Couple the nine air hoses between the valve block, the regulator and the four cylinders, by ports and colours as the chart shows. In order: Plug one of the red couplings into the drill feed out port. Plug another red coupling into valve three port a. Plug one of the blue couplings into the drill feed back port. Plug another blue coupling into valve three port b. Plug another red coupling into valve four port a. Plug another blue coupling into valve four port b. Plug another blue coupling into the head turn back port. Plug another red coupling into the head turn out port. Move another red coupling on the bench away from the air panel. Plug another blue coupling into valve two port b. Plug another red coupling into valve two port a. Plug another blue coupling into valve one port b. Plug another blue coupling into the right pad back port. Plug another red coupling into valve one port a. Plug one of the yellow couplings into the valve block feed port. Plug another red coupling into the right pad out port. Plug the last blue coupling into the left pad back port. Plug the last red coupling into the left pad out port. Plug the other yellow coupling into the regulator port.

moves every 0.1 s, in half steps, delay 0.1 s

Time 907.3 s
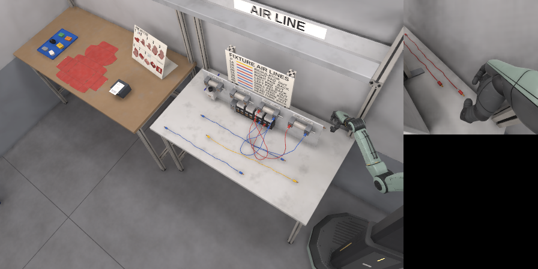C559 R639950510466594507523501597028t522523629i522589631m508553589r487548579e679915397

R486562527
R485564521
R487562518
R488556514
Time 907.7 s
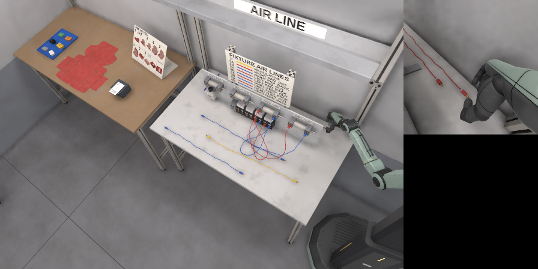C559 R635964516466594507523501597028t522523629i522589631m508553589r487548579e678914400

R488548512
R492536510
R495526505
R498514500
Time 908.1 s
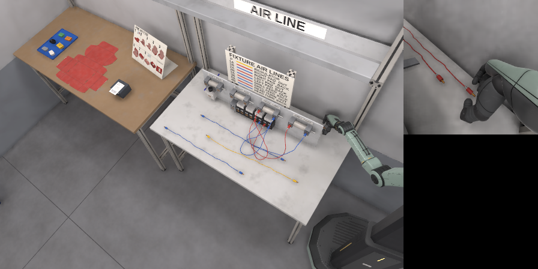C559 R633974519466594508523501597028t522523629i522589631m508553589r487548579e676913403

hold
hold
R500500500
R498502502
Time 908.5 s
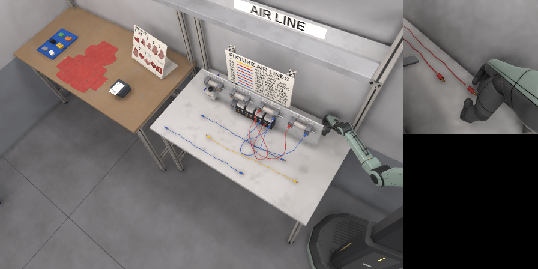C559 R633975519466594508524500597028t522523629i522589631m508553589r487548579e676913403

R499502506
R501504508
R501506506
R501508504
